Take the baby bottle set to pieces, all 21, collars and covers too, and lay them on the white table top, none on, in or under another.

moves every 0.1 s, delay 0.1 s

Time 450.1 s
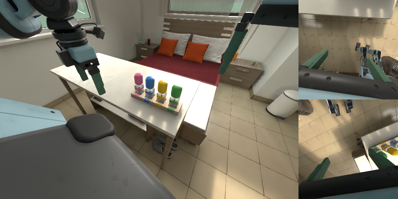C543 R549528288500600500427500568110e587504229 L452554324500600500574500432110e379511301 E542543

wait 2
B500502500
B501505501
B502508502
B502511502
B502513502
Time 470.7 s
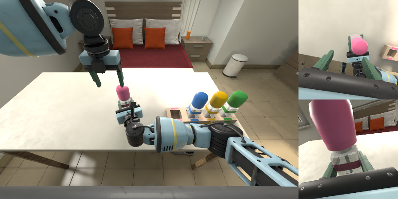C549 R468607341465517592594501535052e564592283 L462571330500600499600500499080e398522287 E500549

R496505500 L500499500501500500500
R497505500
hold
hold
hold
R501500500
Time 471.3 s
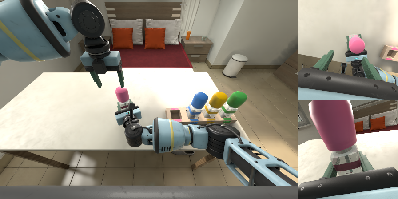C549 R466610342465517592593501536052e562593283 L462572330500600500600500499080e398527289 E500549

R501501500
R500503500
R500504500
R500503500
R500503500
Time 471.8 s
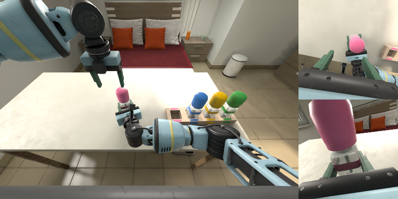C549 R467611342465517592593501536052e562593282 L462572330500600500600500499080e398527289 E500549

R500503500
R500503500
R500503501500499499500
R500503500
R501503500
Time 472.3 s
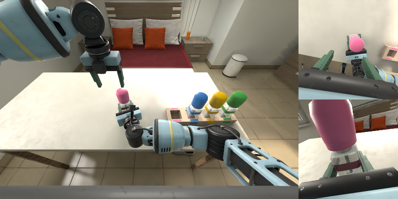C549 R467613342464517592593500536052e562594282 L462572330500600500600500499080e398527289 E500549

R501503500
R500503500
R500503500
R500500500
hold
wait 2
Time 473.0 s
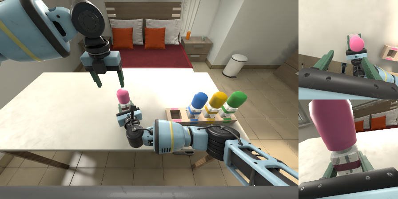C549 R467614342464517592593500537052e562594282 L462572330500600500600500499080e398527289 E500549

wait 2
L502502502503506499500e498496498
L504504505505513498500e497494497
L505505505506515497500e496497497
L505506505507515497500
L505506505507515497500
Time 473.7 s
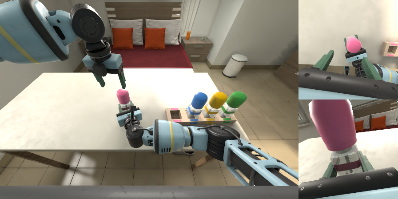C549 R467614342464517592593500536052e562594282 L464574332504600507598498482080e396525288 E500549

L506505505506515497503
L506505505506515497500
L505505504507515497500
L505505504507515498496
L505505504506515498495
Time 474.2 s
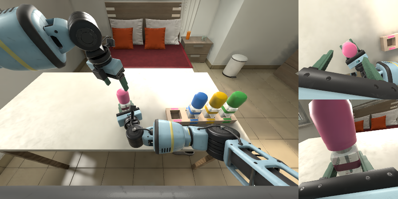C549 R467614342464517592593500537052e562594282 L467577334512598517589497454083e393528287 E500549

L505505504506515497500
L505506504506515497500e494501496
L504507503506514497500
L504508503506512498500
L504516503503507499500
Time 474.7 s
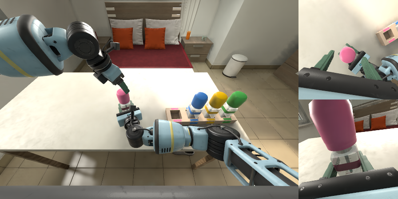C549 R467614342464517592593500537052e562594282 L469580336523595523573499432078e390530285 E500549

L504523503e501506502
L503527503e502502502
L502526502
L501526501
L500524501
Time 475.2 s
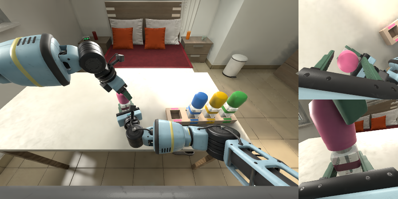C549 R467613342464517592593500537052e562594282 L471592337524594524570500429078e391532286 E500549

L500515500
L500505500
hold
L500500500500500500466
hold
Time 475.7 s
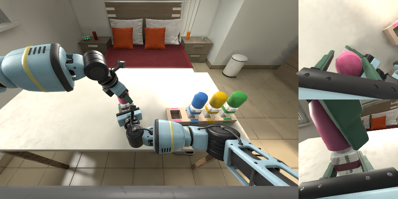C549 R467613342464517592593500537052e563594282 L471598338524594524570500429078e392535287 E500549

hold
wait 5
L499499500
L500497500
L500494500501500500500
L500492500
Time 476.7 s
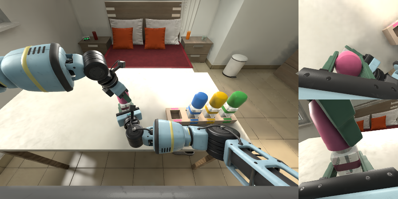C549 R467613342464517592593500537052e562594282 L471597338524594524570500429055e391535287 E500549

L500491500
L500493500
L500495500
L500495500
L500494500
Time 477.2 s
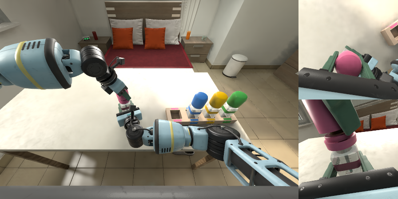C549 R467613342464517592593500537052e562594282 L471594338524594524570500429055e391533286 E500549

L501494500
L501494500
L500494500
L500494500
L500495500
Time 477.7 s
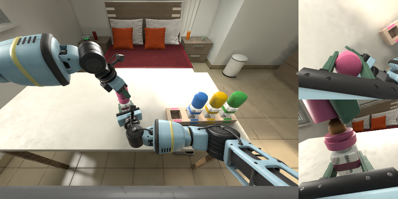C549 R467613342464517592593500537052e562594282 L471590338524594524570500429055e391531286 E500549

L500495500
L500494500
L500494500
L500494500
L500495500e499502500
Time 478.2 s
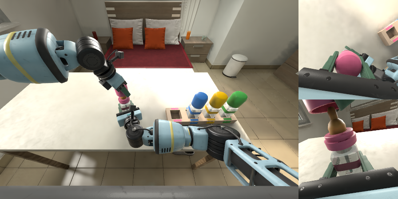C549 R467613342464517592593500537052e562594282 L471587338524594524570500429055e391530286 E500549

L500495500
L499495500
L499493500
L500494500
L500494500
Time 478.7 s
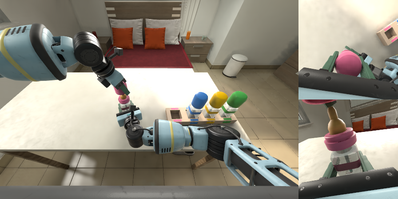C549 R467613342464517592593500537052e562594282 L471584338524594524570500429055e391529285 E500549

L500494500
L500494500
L500495500
L500494500
L500494500
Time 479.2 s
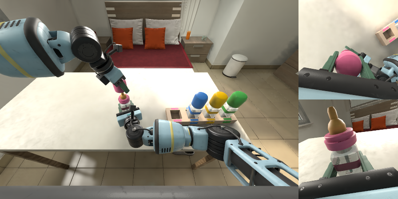C549 R467613342464517592593500537052e562594282 L471581338524594524570500429055e391528285 E500549

L500496500
hold
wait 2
L499500501
L495499502500499500500
L489497504500498500500
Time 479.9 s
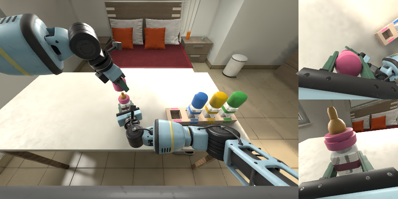C549 R467613342464517592593500537052e562594282 L471580338524594524570500429055e391527285 E500549

L482495507500497500500
L475494509500496500500
L467492511500494500500e485491486
L459489512500492500500e483489483
L450486513500491500500e480490479
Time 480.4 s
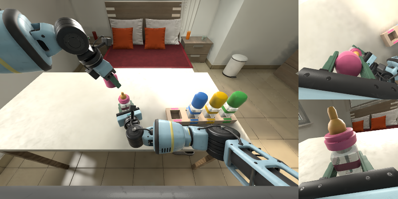C549 R467613342464517592593500537052e562594282 L460577342523594526575500434055e386525281 E500549

L442484512500490500500e479490477
L435482509500488500500e478489473
L431481506500487500500e479489471
L429483501500486501500e480491470
L428481497500486501500e481492469
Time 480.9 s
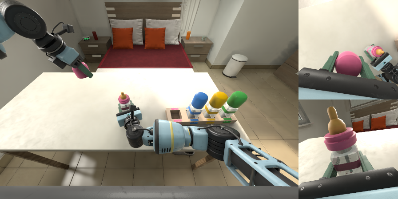C549 R467613342464517592593500536052e563594282 L428568347518594530587500450055e374519267 E500549

L426483492500485501500e481494468
L426487488500485500500e482498468
L427491483500485500500e483500467
L429497478499485500500e484504467
L433500475500486501500e485507468
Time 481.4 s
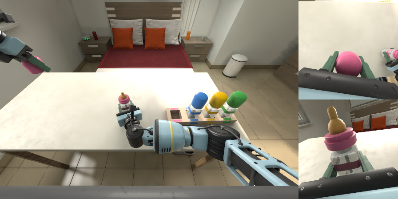C549 R467614342464517592593500537052e562594282 L388561343509594534597500476055e364518250 E500549

L438507473500487501500e486512469
L445514472499487501500e487516471
L452520473499489501500e489519474
L461526476500491501500e491522476
L470530479500492500500e492525480
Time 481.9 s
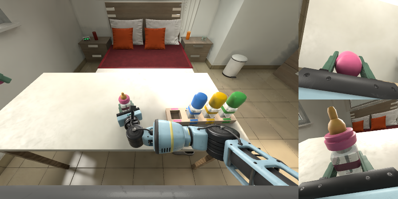C549 R467614342464517592593500537052e562594282 L356566329500594535600500499055e356526234 E500549

L480531484500494500500e494525484
L487532489500496500500e496523489
L494530493e499521493
L499524496500499501500e499516496
Re500502501 L502519498e499509498
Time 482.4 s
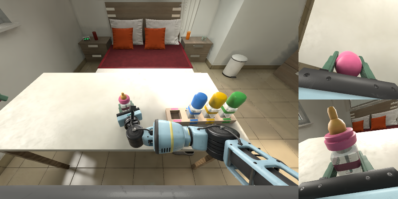C549 R467614342464517592593500537052e562594282 L346583321497594535600500509055e353539226 E500549

L502514499e499512500
Re500502501 L502509500500500499500e500525502
L503510501e502533504
L506517502499501500500e503537506
R500500500 L510518505e505532506
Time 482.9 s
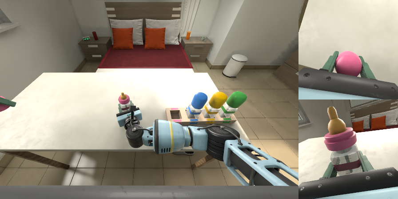C549 R467614342464517592593500536052e562594282 L347591321497594534600499509055e353550226 E500549

L516527507500502500500e506531507
L520525511500504500500e507525509
L522524511500505500500e507522510
L519515511501504500500
L517513508500503500500
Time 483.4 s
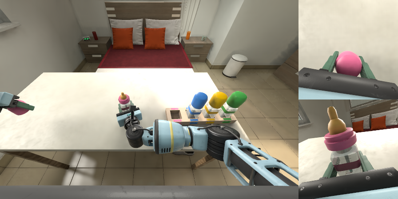C549 R467614342464517592593500537052e562594282 L355602325499594534600500504055e357565230 E500549

L514509507500502500500
L510506505500502500500
L506503503
L503501502
hold
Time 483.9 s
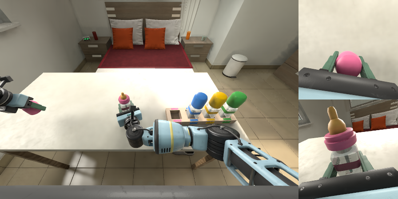C549 R467614342464517592593500536052e562594282 L362607328500594534600500499055e359570234 E500549

hold
hold
L499513499
L499526499
L500531499
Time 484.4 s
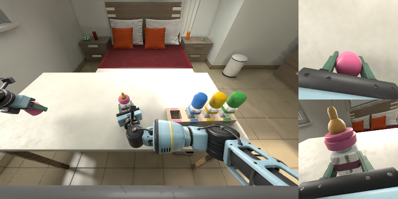C549 R467614342464517592593500537052e562594282 L362611328500594534600500499055e359571234 E500549

L500528500
L500523500
L500516500
L501508499500501500500
hold
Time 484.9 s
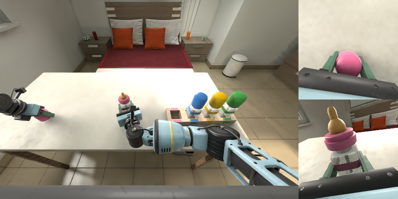C549 R467614342464517592593500537052e562594282 L362623328500594534600500499055e361576232 E500549

hold
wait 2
L499501500
L499503500
L500504500
L500503501500499500500
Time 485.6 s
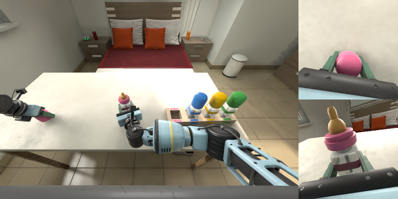C549 R467614342464517592593500537052e562594282 L362624328500594534600500499055e361576232 E500549

L500503501
L500503500
L500504500
L500504500
L500503500
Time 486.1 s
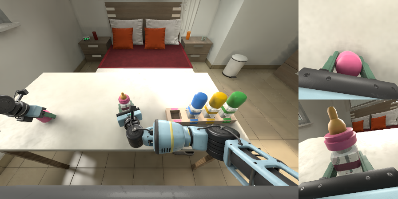C549 R467614342464517592593500537052e562594282 L362626328500594534600500499055e361577232 E500549

L500503500
hold
hold
L500500500
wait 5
L500500500500500500519
hold
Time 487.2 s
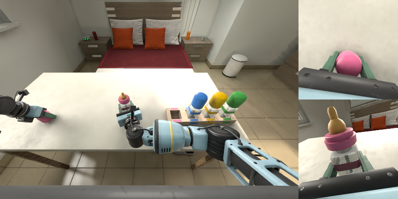C549 R467614342464517592593500537052e562594282 L362626328500594534600500499055e362577232 E500549

hold
hold
hold
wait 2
L500487500499507500500
L501474499497514500505
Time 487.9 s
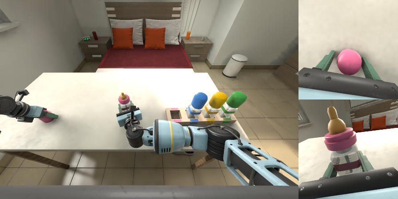C549 R467614342464517592593500537052e562594282 L362626328500594534600500499074e362577232 E500549

L501468499496517501500
L503470500496517501500
L507472500496517501500
L511475500497517501500
L516479501498518501497
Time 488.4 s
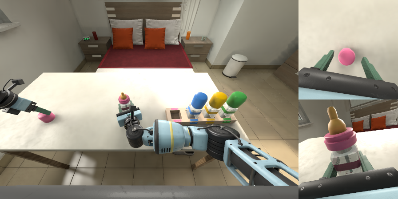C549 R467614342464517592593500536052e562594282 L364611328508596527596500470079e360571237 E500549

L521483501498518502500
L525485502498518502500
L528486502498519502500
L529486502498519502500
L529487502498518502500
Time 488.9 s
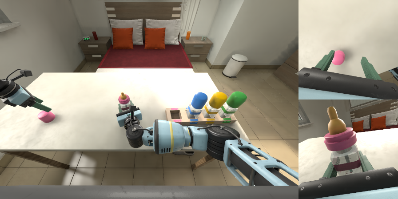C549 R467614342464517592593500537052e562594282 L375602329513597520580502440076e362570244 E500549

L528487503499518502500
L528487503499519502500e506496518
L528486503498519502500e504488517
L528486503498518503500e504485517
L528487503499518502500e504484516
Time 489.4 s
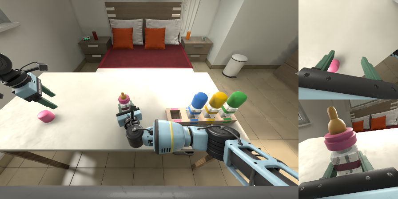C549 R467614342464517592593500536052e562594282 L391594330514598512554503416076e366568254 E500549

L527488502499518502500e504485516
L527487502499518502500e505484516
L528488502498519502500e507484517
L528489502498519502500e508483518
L527491502498518502500e509484517
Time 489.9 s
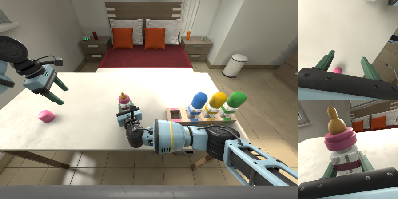C549 R467614342464517592593500536052e562594282 L406587331512599505522502402076e369560263 E500549

L527492502499518502500e510486517
L528493503500518502500e511487516
L528495503500519501500e511489516
L527495503501519501500e511491515
L526497502501518501500e511491514
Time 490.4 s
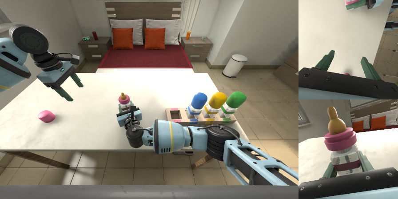C549 R467614342464517592593500537052e562594282 L421583332509600500487501401076e374552272 E500549

L527496502501518501500e512490514
L527498502501518501500e514495514
L527500502501519501500e516498514
L527500503501519501500e515492514
L527501503501518501500e516490514
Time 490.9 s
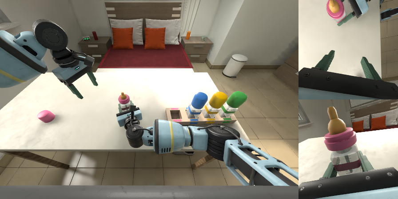C549 R467614342464517592593500536052e562594282 L435582333507600499454502411076e382549280 E500549

L527500503501518501500e517494514
L528499503501519501500
L528502502501519501500
L528499503502518501500
L527500503501518502500
